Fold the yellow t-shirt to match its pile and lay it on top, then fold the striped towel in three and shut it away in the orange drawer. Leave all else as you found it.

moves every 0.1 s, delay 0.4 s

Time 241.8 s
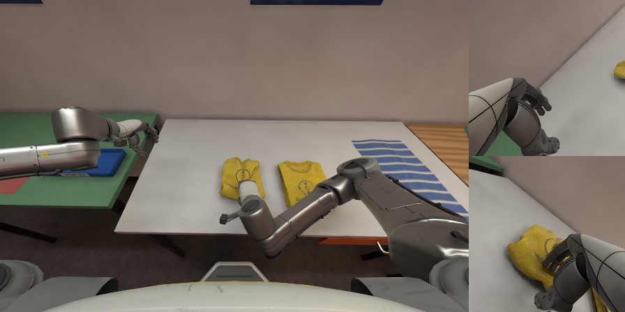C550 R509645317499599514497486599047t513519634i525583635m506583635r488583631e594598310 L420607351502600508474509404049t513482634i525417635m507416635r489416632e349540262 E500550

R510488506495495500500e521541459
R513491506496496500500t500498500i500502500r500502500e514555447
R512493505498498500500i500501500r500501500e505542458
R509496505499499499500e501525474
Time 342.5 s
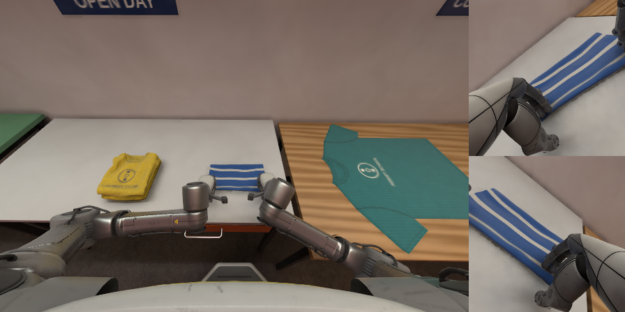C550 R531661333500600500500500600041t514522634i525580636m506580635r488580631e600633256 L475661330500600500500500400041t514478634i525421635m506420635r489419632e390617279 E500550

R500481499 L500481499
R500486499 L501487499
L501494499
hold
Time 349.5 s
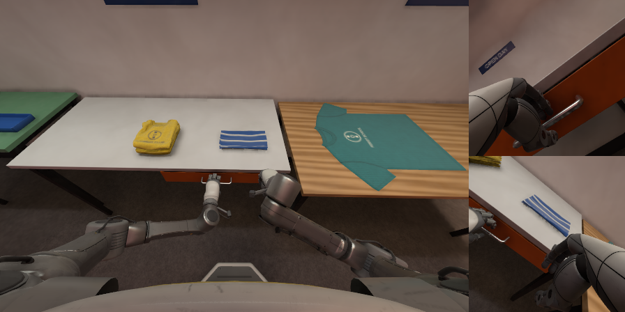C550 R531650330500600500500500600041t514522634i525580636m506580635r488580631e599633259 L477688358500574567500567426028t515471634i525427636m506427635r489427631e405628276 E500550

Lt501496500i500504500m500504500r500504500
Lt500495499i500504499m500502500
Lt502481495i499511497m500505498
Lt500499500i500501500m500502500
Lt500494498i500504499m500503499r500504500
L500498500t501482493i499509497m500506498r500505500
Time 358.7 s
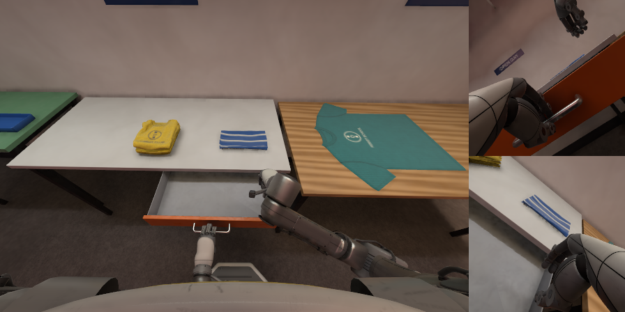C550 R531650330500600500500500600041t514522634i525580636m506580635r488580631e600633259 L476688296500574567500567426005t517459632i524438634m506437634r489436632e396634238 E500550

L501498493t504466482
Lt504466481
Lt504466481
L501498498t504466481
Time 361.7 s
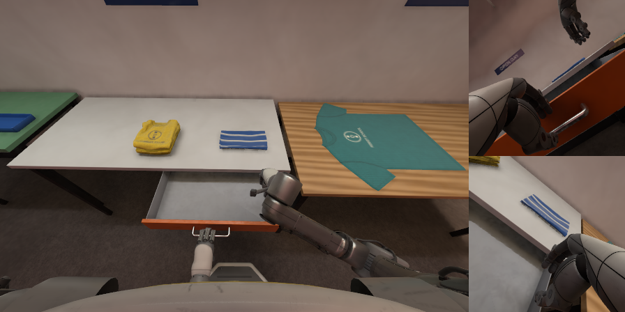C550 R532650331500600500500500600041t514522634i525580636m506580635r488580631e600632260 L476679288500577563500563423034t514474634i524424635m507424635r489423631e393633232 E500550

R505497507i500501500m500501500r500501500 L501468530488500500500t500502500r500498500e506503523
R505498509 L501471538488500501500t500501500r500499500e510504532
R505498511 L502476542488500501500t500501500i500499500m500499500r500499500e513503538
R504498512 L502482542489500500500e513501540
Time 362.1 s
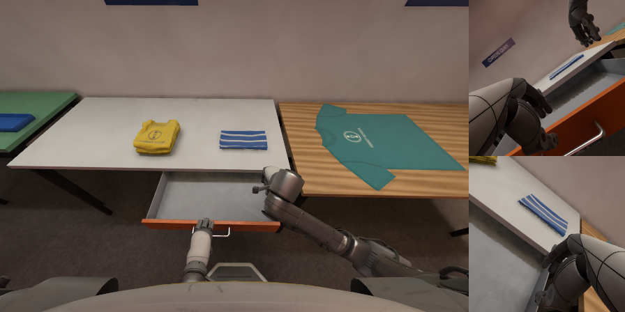C550 R534649333500600500501500600042t514522634i525580636m506580635r488580631e601632261 L476663291500588547500547412036t514476634i524423635m507423635r489422631e389630234 E500550

R504499512t500499500i500501500m500501500 L502488540491500500500t500501500i500499500r500499500e511498539
R504499515 L503492539492500500500e510497537
R503499518t500499500r500501500 L503493539493500500500t500501500i500499500m500499500r500499500e510495535
R503499521 L503494540494499500500e510493535
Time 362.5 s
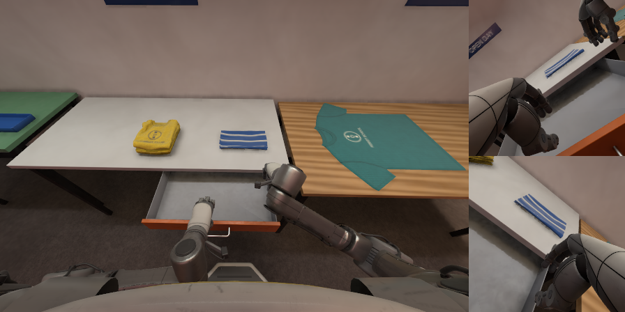C550 R536648337500600500501500600043t514521634i525581636m507581635r488581631e602630263 L477653306500596530499530404039t514477634i524422635m507422635r489421631e392632246 E500550

R503499523t500499500 L503495542494499500500t500501500r500499500
R503499526 L503496543494500500500
R503500526t500499500i500501500m500501500r500501500 L504497542494500500500t500501500i500499500m499499500
R503499527 L504497542494500500500e511488534
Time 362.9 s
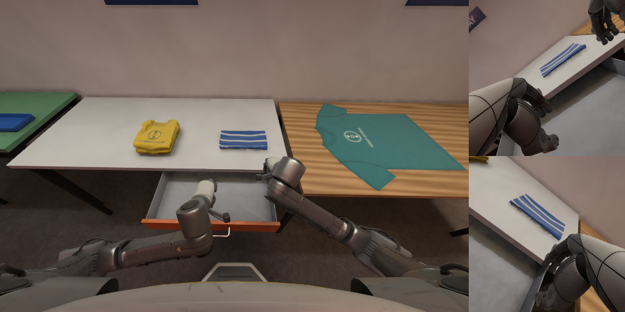C550 R537648344500600499501501600044t514520634i525581636m507582635r488582631e602629267 L478650323500598518499518402040t514477634i524421635m507421635r489420631e397630261 E500550

R502499528t500499500 L504497543494500500500e510486534
R502500528 L504497543495500500500e511486531
R502500528 L504498542496500499500e512487528
R502500529 L503499541e512488525
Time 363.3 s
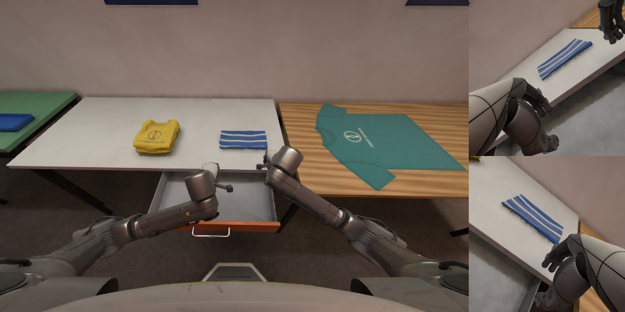C550 R539649355500600499501501600046t513520634i525582636m507582635r488582631e601626273 L480649340500600507499507400042t514478634i525420635m506420635r489419631e401627275 E500550

R501499530i500501500m500501500r500501500 L503500542e512488523
R501501531 L504501543e514487522
R501502532 L504502543e516487522
R501502533 L504503543e517487522
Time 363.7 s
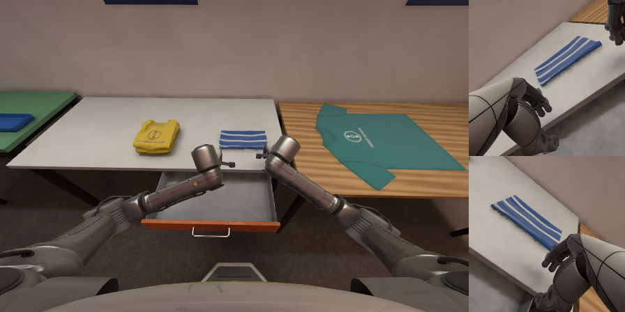C550 R539649367500600499501501600047t513519634i525582636m507583635r488583631e599623280 L481649358500600499499499400043t514478634i525420635m506419635r489419631e406621288 E500550

R501503534t500499500 L504504542
R501504533 L503505540
R501505532 L503506538
R500506530 L502507536
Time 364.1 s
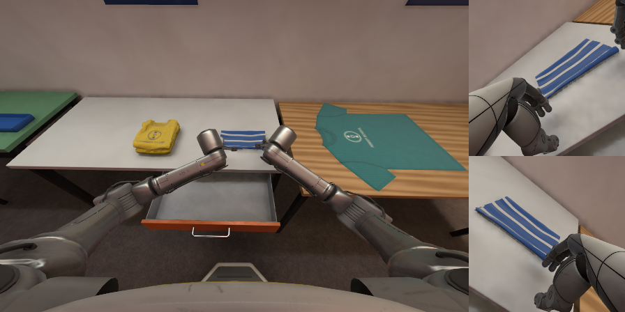C550 R540650381500600499501501600048t513519634i525583636m507583635r488584631e596620288 L483650377500600499499499400043t514479634i525420635m506419635r489419631e412616297 E500550

R500508528 L502509533
R500515523 L501515526
R500521517 L500521519
R500520509e491499504 L499521509
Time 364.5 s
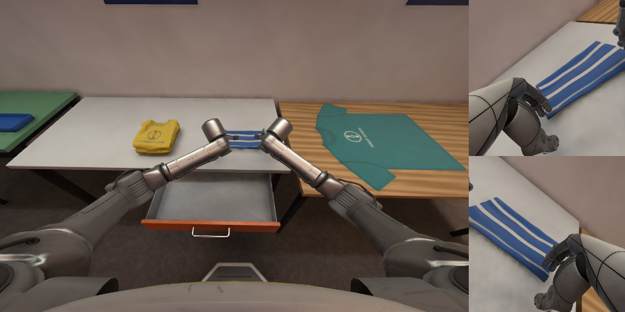C550 R540652395500600499501501600049t513518634i525583636m507583635r488584631e591615296 L485652394500600499499499400043t514479634i525420635m506419635r489419631e420610305 E500550

R500515502e495500501 L499517502
R500508498 L499509498
hold
hold
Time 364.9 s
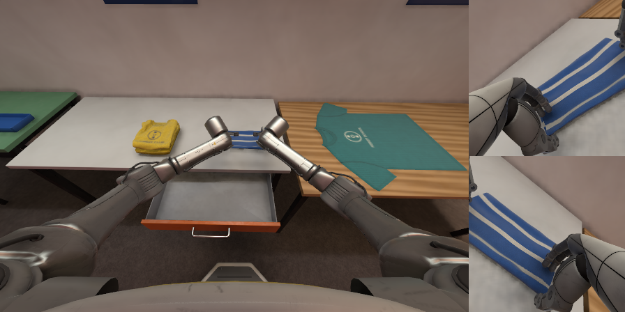C550 R541659404500600499501501600049t513518634i525583636m507583635r488584631e585613301 L486659404500600499499499400043t514479634i525420635m506419635r489419631e427607310 E500550

hold
hold
hold
R500500499502500500500 L499500498501500501500
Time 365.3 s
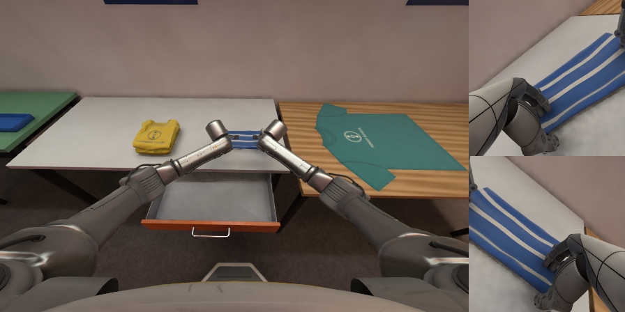C550 R540663405500600500501500600049t513518634i525583636m507583635r488584631e584613301 L486662404500600500499500400043t514479634i525420635m506419635r489419631e429609309 E500550

R500501498 L499502498502500501500
R499502498503500500500 L499503498502499500500
R499502499503500500500 L500502499502499500500
R499502499503500500500 L500502499503500500500
R500502498 L499503498
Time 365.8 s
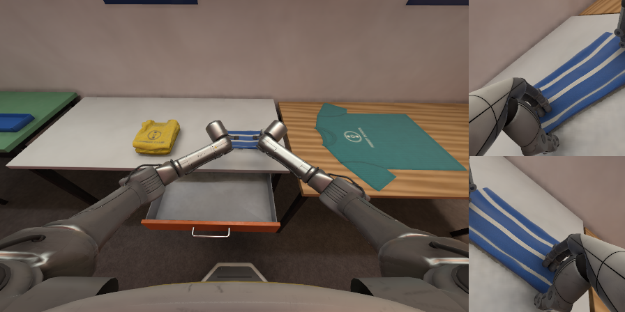C550 R541663405500600501501499600049t513518634i525583636m507583635r488584631e584614301 L485663404500600501499501400043t514479634i525420635m506419635r489419631e429609309 E500550

R500503498501499500500 L499502498501500500500
Lm501500501
hold
Lt500502501
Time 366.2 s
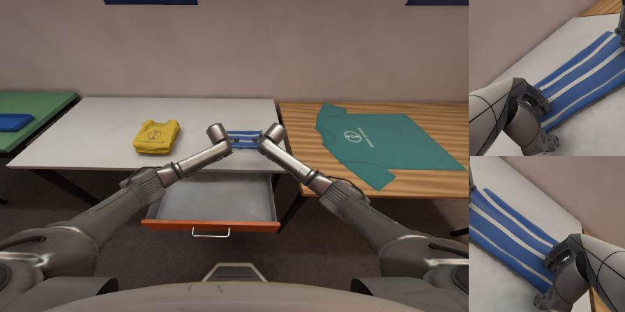C550 R540664405500600504501496600049t513518634i525583636m507583635r488584631e584615300 L485664404499600504500504400042t514479634i525420635m506420635r489419631e429610308 E500550

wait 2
L499503499
R500502499t500501500i500498500m500498500r500498500 Lt500499500m500502500r500502500
Rt500503500m500499500r500495500 Lt500498500m500501500r500503500
Rt501512498i499493499m500497499r500494500 Lt501490498i500504500m500503499r500505500
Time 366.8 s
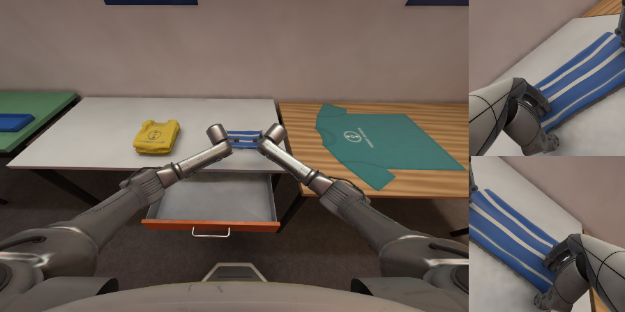C550 R540664405500600505500495600048t513518634i525583636m507583635r488584631e584615300 L485664405499600505500505400042t514478634i525420635m507420636r489419631e429611308 E500550

Rt502521496i499489498m500494499r500495500 Lt502480496i499510499m500506499r500504500
Rt502522496i499489498m500494499r500497500 Lt502479495i499510498m499506498r500503500
Rt501518496i499489498m500492499r500496500 Lt501482495i499511498m499507499r500503500
Rt500509498m500494499r500495500 Lt499495499i500505499r500505500
Rt499501501i500497500m500495500r500494500 L499501498t498503502i501501501m500502501
Rt498495502i501500501r500494500 Lt498507503i501498501r500504500
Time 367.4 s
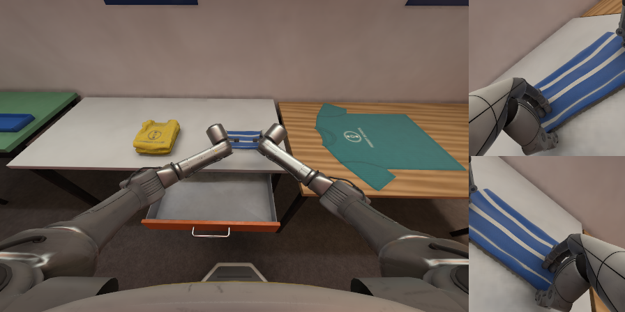C550 R540664405500600505500495600034t515528633i524576635m506580635r488578631e584615300 L485664405499600505500505400030t515470633i524423635m507423635r489424631e429611308 E500550

Rt498494502i501501501m500499501r500497500 L499501499500500500500t498506502
Rt498492502i501504501m500501501r500501500 Lt498507502i500497501m500499501r500499500
Rt498489502i501507501m500503501r500506500 Lt498509502i500496501m500498501r500496500
Rt498489502i500508501r500506500 Lt498509502
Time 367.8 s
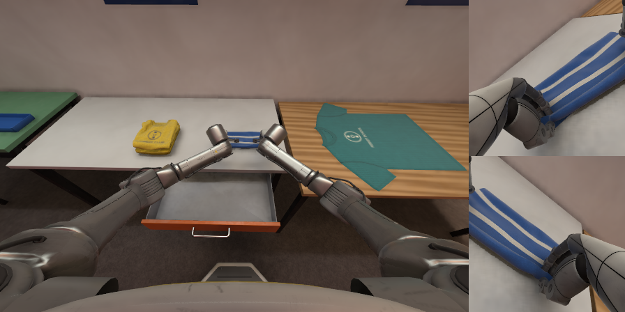C550 R540664405500600505500495600010t518543630i524567633m506573634r488572631e584615299 L485664405499600505500505400011t518458630i524432634m506429634r489429631e429611307 E500550

Ri500507501m500504501 Lt498509501i501496501m500497501r500497500
Rt499493501i500504501 Lt499508501i501497501
Rt500498501i500498501m500499501r500498500 Lt499503501i501501501m500501501r500502500
Rt500507499i500496499m500498500r500495500 Lt500493499i500503499m500501500r500505500
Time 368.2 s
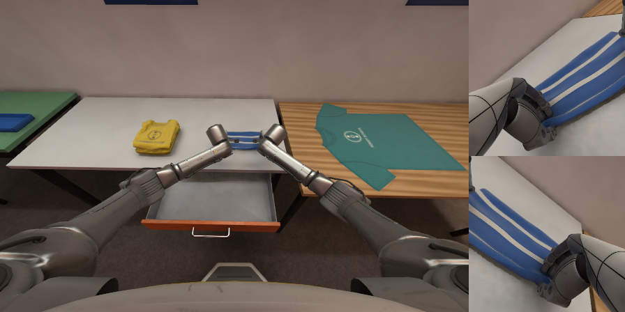C550 R540664405500600506500494600021t516534633i525570634m507572634r488572631e585615299 L485664405499600506500506400019t516465633i524430634m506429634r489429631e429611308 E500550

Rt501517496i499491498m500495499 Lt501483496i499508498m500504499
R500502499t502525492i499488496m500493497r500496500 Lt502475492i498512496m500506498r500504500
Rt501520493i499490497 Lt502480493
Rt500512496i499492498m500495499r500498500 Lt500488496i499508498m500504500r500502500
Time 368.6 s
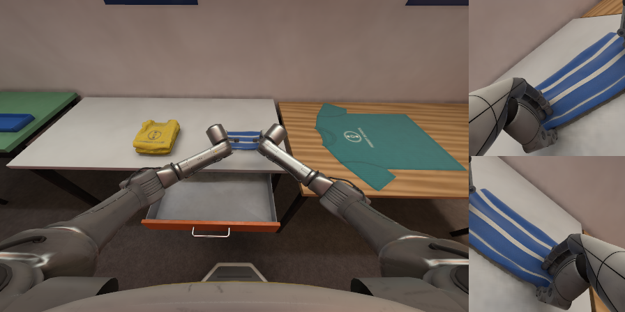C550 R540664405500600505500495600030t515529633i525576636m507575635r488575631e584615299 L485664405500600505500505400026t515470633i525427635m506427635r489426631e429611308 E500550

Rt499507498r500498500 Lt499492497m500503500r500502500
Rt499508498i500493499m500495500r500497500 Lt500491497i500508498m500504500r500503500
Rt500509496i500492498m500495499r500497500 Lt500490496i499509497m500504499r500503500
Rt500510496m500494499r500497500 Lt500489496m500504499r500503500
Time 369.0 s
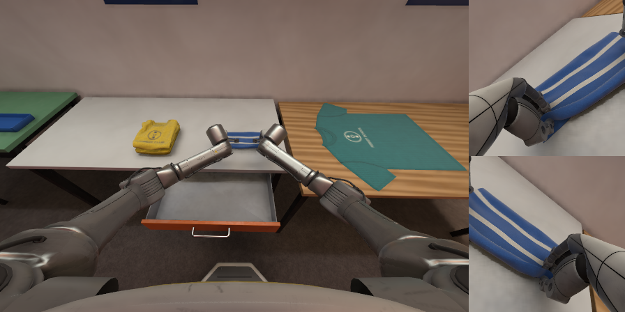C550 R540664405500600505500495600003t519548629i524565633m507569633r488570631e584615299 L485664405499600505500505400001t519451629i524436633m506433633r489432631e429611307 E500550

Rt500511496i499491498m500494499r500497500 Lt500489495i499510497m500504499
Rt500511496 Lt500489495
Rt500512495i499491497m499493498r500498500 Lt500489495m500504499r500501500
Rt500513495i499490497m499492498r500498500 Lt500488495m500504499r500501500
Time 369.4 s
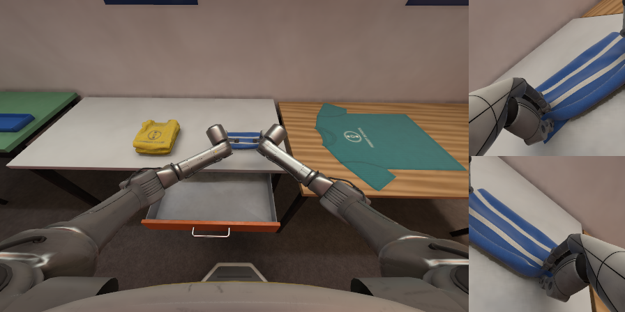C550 R540664405500600506500494600002t518548630i524565634m507568634r488567631e585615299 L485664405499600506500506400000t519451630i524436634m506435633r489435631e429611308 E500550

Rt500513495 Lt500488495i499511497m500505499r500502500
Rt500514495 Lt500488495
R500502499500501500500t501515494i499489496m500492497r500499500 L500502498t500487494
Rt501515494r500498500 Lt501486494i498511496m500505498r500501500
Rt501515493 Lt501486494
Rt501515493 Lt501486494i498512496r500501500
Rt501515493 Lt501486494
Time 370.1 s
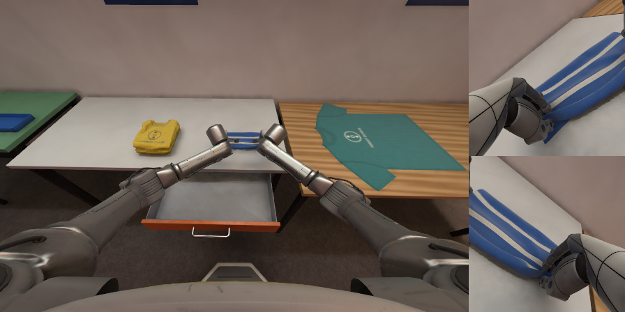C550 R540664405500600506500494600001t518547631i525564635m506566635r489562631e585615299 L485664405500600506500506400000t519451630i525437634m506436634r489438631e429611308 E500550

Rt501515494 Lt501486494
Rt501515494 Lt501485494
Rt501515493 Lt501485494m499505499
Rt501515493m500491497 Lt501485493r500501500
Rt501515493i498488496 Lt501485493i499513495
R501501499t501515493 L499502499t501485493m500506498
R500500499t501515493 L499501499t501485493
R500498499t501516493 L499498499t501485493e499496504
R500495500t501516493 L499495499t501485493r500501500
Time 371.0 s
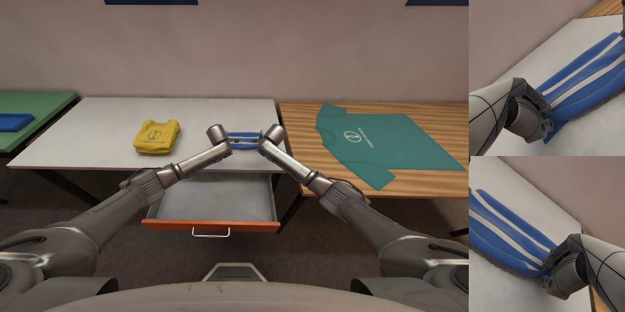C550 R540664405500600506500494600001t518548631i525564635m506566635r489561632e584616299 L485664405500600506500506400000t519451631i525437635m506438634r489441631e429611308 E500550

R500492500t501516493r500499500 L499492500t501484493
R500488500t501516493 L500488500t501484493
R500487500t501516493 L500487500t501484493i497513495
R500488501499500500500t501516493 L500488500t501484493
R499491501t501516493i498488495 L500490500499500499500t501484493
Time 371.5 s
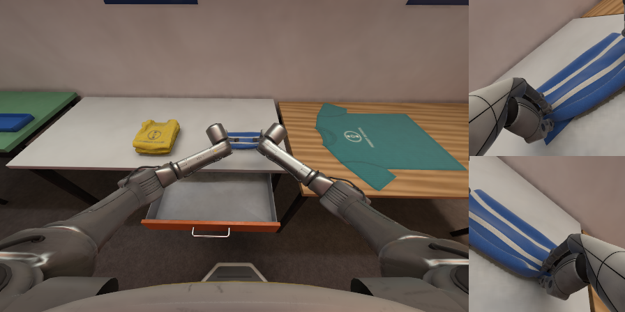C550 R540663405500600506501494600001t518548631i525564635m506565635r489560631e585615299 L485663404499600505500505400000t519451631i526437635m506438634r489441631e428610308 E500550

R499493500t501516493 L500493500t501484493
R500495499t501516493 L500495500500500500500t501484493
R500496499t501516493 Lt501484493
Rt501516493 Lt501484493i498514495
